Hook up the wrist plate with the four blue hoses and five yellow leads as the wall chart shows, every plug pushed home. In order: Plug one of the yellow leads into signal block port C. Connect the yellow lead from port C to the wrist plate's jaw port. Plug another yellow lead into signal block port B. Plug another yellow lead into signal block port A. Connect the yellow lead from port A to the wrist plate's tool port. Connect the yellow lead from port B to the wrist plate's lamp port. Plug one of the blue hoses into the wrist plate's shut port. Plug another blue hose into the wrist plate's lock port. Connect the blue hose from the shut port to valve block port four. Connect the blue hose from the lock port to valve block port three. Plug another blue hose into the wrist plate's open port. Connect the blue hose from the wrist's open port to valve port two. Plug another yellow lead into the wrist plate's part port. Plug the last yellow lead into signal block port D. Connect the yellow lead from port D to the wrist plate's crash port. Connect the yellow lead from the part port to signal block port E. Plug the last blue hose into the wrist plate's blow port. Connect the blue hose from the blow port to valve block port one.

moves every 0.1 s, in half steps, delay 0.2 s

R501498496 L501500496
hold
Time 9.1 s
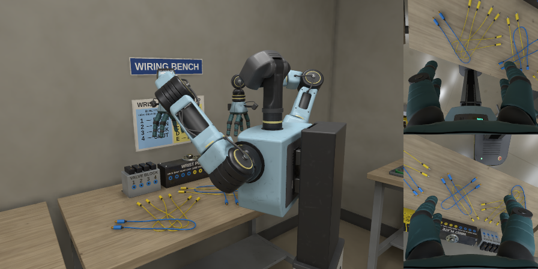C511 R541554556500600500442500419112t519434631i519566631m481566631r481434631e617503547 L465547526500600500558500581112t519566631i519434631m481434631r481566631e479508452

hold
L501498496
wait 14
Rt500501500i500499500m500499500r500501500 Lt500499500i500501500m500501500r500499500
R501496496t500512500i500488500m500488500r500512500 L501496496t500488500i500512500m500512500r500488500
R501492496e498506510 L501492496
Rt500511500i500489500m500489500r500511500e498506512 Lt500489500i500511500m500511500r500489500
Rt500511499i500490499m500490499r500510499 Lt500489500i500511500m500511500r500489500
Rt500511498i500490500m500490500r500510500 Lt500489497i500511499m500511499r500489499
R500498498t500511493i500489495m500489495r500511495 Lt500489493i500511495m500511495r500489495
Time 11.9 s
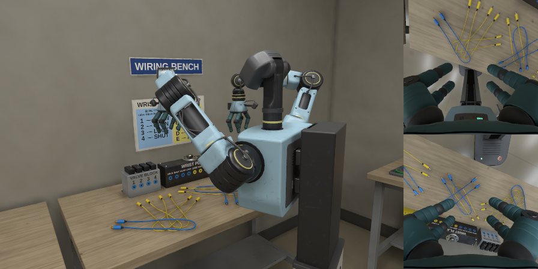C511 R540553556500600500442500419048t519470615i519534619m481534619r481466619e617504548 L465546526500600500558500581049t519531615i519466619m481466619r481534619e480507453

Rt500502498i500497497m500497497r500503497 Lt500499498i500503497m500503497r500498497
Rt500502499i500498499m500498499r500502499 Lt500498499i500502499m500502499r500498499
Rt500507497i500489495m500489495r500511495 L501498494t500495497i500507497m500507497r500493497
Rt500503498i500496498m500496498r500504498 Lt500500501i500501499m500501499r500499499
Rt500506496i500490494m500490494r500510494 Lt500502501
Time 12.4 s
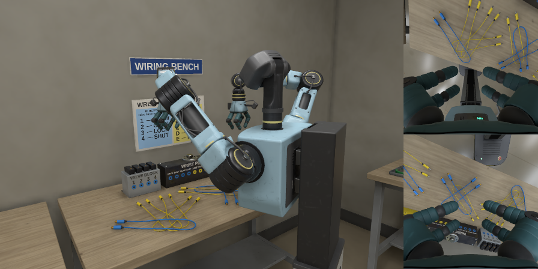C511 R541553556500600500442500419035t519475610i519526611m481526611r481474611e617504548 L465546526500600500558500581034t519525609i519474610m481474610r481526610e480507452

Rt500496501i500505501m500505501r500495501
hold
hold
Rt500498501i500503501m500503501r500497501
R501496496 L501496496
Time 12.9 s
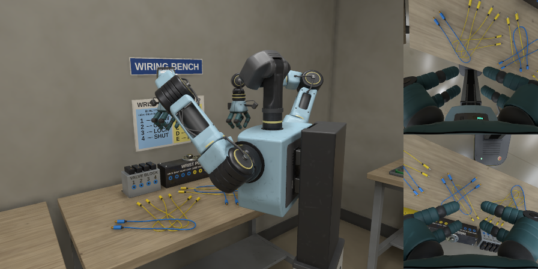C511 R541553556500600500442500419029t519477609i519522609m481522609r481478609e617504548 L465546526500600500558500581034t519525610i519475609m481475609r481525609e480507452

R501486496e498488500 L501486496e500490502
R501472496e498472502 L501472496e500474502
R501454496e498456502 L501456496e500458502
R501440496e498446500 L501440496e501448504
R501430496e498440498 L501430496e503444505
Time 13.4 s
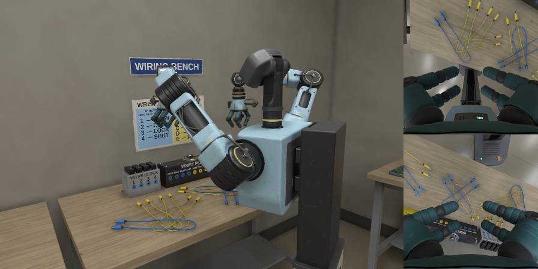C511 R541551556500600500442500419034t519475610i519525610m481525610r481475610e617502548 L465544526500600500558500581034t519525610i519475609m481475609r481525609e480506452

R501432496e498440498 L501432496e503444505
R501438496e498442500 L501438496e502444502
R501442496e498442502 L501444496e500446502
R501444496e498442502 L501444496e500444502
R501442496e498442500 L501442496e500444502
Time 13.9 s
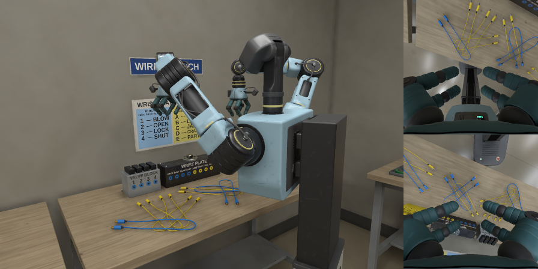C511 R541539556500600500442500419034t519475610i519525610m481525610r481475610e616491548 L465532526500600500558500581034t519525610i519475609m481475609r481525609e480495453

R501442496e498442500 L501442496e500444502
R501442496e498442502 L501442496e500444502
R501440496e498442502 L501442496e500444502
R501442496e498442502 L501442496e500444502
R500448498e500444502 L501448496e498444500
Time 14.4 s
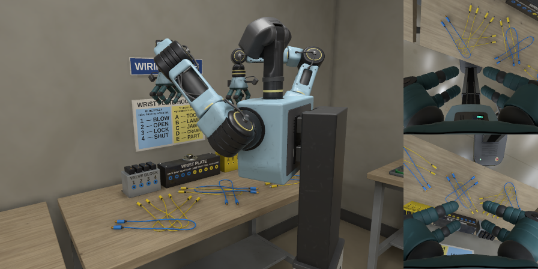C511 R541528556500600500442500419034t519475610i519525610m481525610r481475610e616480548 L465521526500600500558500581034t519525610i519475609m481475609r481525609e480483453

R501458496e499448504 L501458496e496448497
R501474496 L501474496
hold
hold
hold
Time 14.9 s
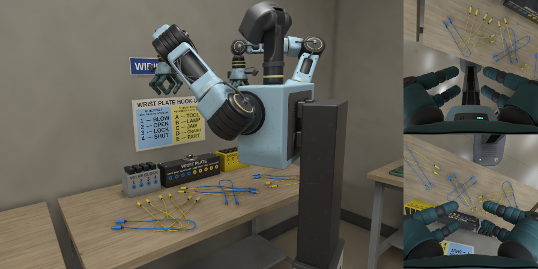C511 R541518556500600500442500419034t519475610i519525610m481525610r481475610e617469548 L465511526500600500558500581034t519525610i519475609m481475609r481525609e480473452

hold
L503500496
L510506502503504494500
L522514512506508489500
L536524525512514480500
L552532536518518471500
L571536546524522462500e462540509
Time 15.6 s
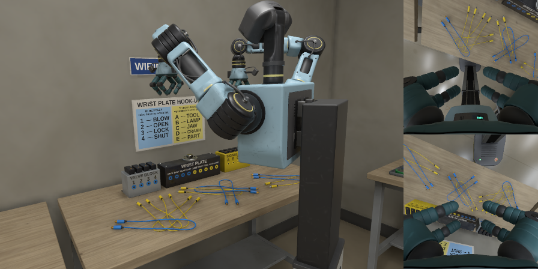C511 R541518556500600500442500419034t519475610i519525610m481525610r481475610e617469548 L466512527502600501559498580034t519525610i519475609m481475609r481525609e479473452

L588532553530524451500e453552510
L603522558535524442500e448564508
L613506560544524431500e444574508
L617484559551522422500e442584503
L612452554557516413500e439598499
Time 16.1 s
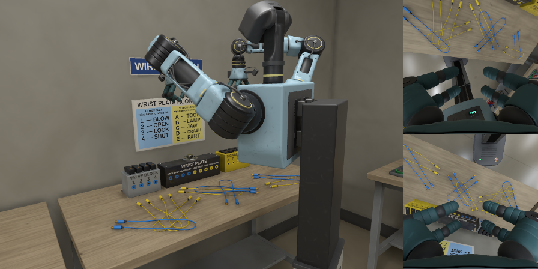C511 R541518556500600500442500419034t519475610i519525610m481525610r481475610e617469548 L478518536525596512566474571034t519525610i519475609m481475609r481525609e473480454

L595418546563508404500e440610497
L562382538568500397500e441626487
L518354526573490392500e447638480
R501498496 L464338509578478389500e453650471
L412338492578466389500e464658465
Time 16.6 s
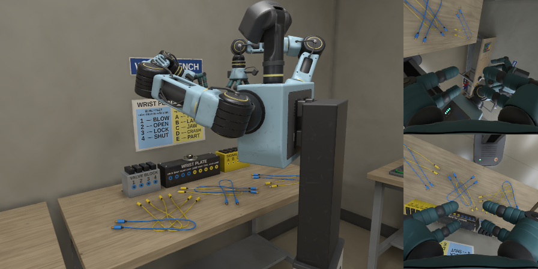C511 R541518556500600500442500419034t519475610i519525610m481525610r481475610e617469548 L502511548572560535544422544034t519525610i519475610m481475610r481525609e461498454

L370350477574452388500e480670457
L352374464553444380500
L361404458519450367500
L390436455485470355500
L423468455463498342500
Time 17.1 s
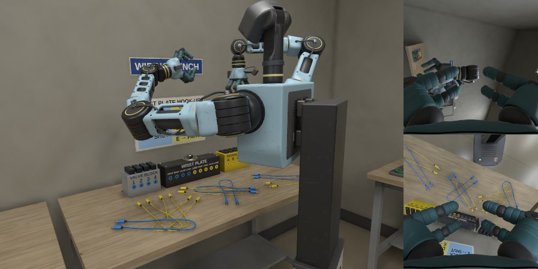C511 R540518556500600500442500419034t519475610i519525610m481525610r481475610e617469548 L492479551577476560473404497034t519525610i519475610m481475610r481525609e455527447

L447502455450518332500
L460542456448530325500e522580459
L453600457442526324500e527584452
L439670458430512340500e541596443
L434730459415502378500e557606433
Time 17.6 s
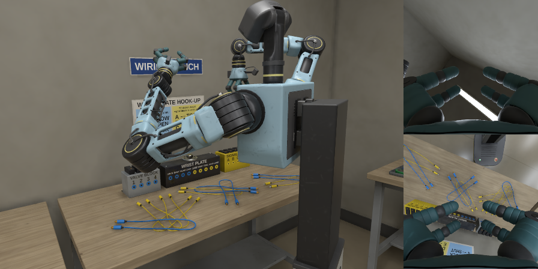C511 R541518556500600500442500419034t519475610i519525610m481525610r481475610e617469548 L471468543518438577404472499034t519525610i519475610m481475610r481525609e457547438

L449762458406508427500e573608428
L477760451410524469500e581598428
L506738438426540494500e585586427
L527712420444552508500e588574421
L538696397459556513500e594564414
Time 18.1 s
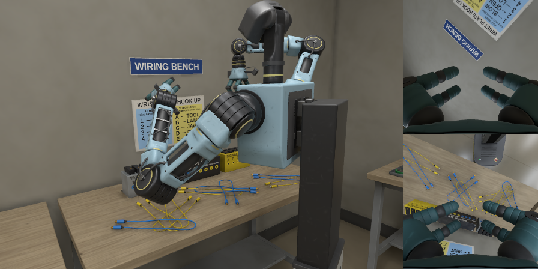C511 R540518556500600500442500419034t519475610i519525610m481525610r481475610e617469548 L458511535485492599419558492034t519525610i519475610m481475610r481525609e468567424

L532692374465552512500e600552403
L518698351460540507500e602536393
L500712329447522500500e599516386
L483724308425502496500e591498385
L471726285406484492500e580482387
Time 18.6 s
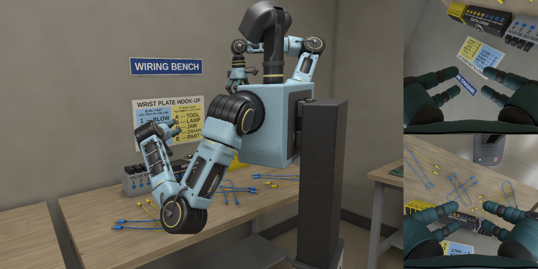C511 R541518556500600500442500419034t519475610i519525610m481525610r481475610e617469548 L463549518514522597415552501034t519525610i519475610m481475610r481525609e487581406

L469714266394472490500e571470395
L473688253388464487500e559462403
L482652250392462490500e549456414
L491614256398462491500e541454424
L496580273406466492500e533454433
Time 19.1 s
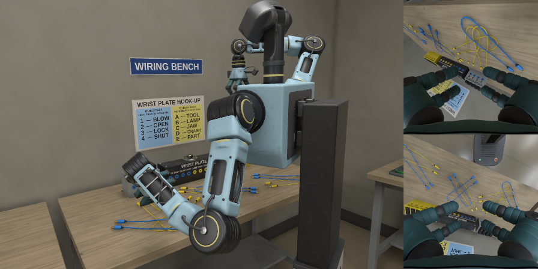C511 R540518556500600500442500419034t519475610i519525610m481525610r481475610e616469549 L458597473512572569420548464034t519525610i519475610m481475610r481525609e505578384

L502552297418470495500e525456444
L505530324427474496500e517460454
L507516355439478499500
L507506387451482499500
L507500422465488500500
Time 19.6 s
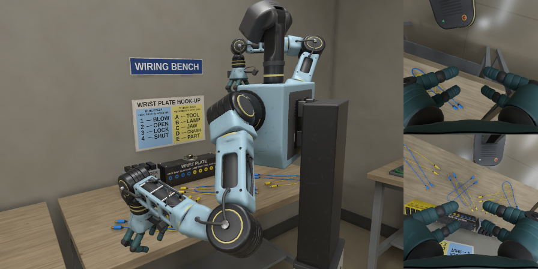C511 R540518556500600500442500419034t519475610i519525610m481525610r481475610e616469549 L457614432507597522434521428034t519525610i519475610m481475610r481525609e513569371

L503498454480492500500
hold
hold
hold
L502498498498500500500
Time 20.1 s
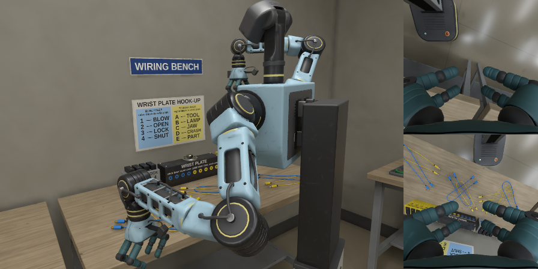C511 R540518556500600500442500419034t519475610i519525610m481525610r481475610e616469549 L458616412507600497442501419034t519525610i519475610m481475610r481525609e515565367

hold
hold
R500502498498498502500
R493508493491496506500e503506507
R481518482479490514500e505514515
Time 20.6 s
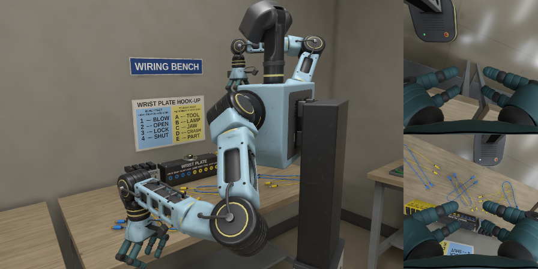C511 R540518556500600500442500419034t519475610i519525610m481525610r481475610e616469549 L458615412507600495442500418034t519525610i519475610m481475610r481525609e514565367

R467528471467484526500e510524524
R453534459452480540500e514536535
R436532449439478552500e518550544
R422524440429482566500e518564554
R406512439422488579500e519580561
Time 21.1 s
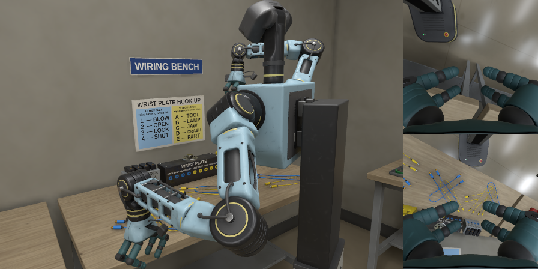C511 R534522550487597480451476416034t519475610i519525610m481525610r481475610e617472552 L458615412507600495442500418034t519525610i519475610m481475610r481525609e514565367

R394498447418500590500e520596565
R386486466417518596500e518612566
R383484494415540594500e514628564
R383500525417562582500e505642560
R389538560426582559500e501650551
